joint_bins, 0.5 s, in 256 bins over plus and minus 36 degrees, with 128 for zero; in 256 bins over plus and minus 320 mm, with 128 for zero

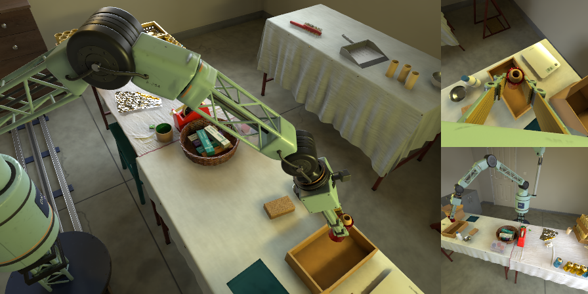R joints 38 56 71 0 22 0, 927 -709 229, 41 -32 -85, -62 -78 0, 46. Torso joints 155. Base. Camera 365 -921 1055, 37 59 -72, 85 -53 1

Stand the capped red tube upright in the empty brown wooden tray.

128 128 128 128 128 128 63 128 128 125 128
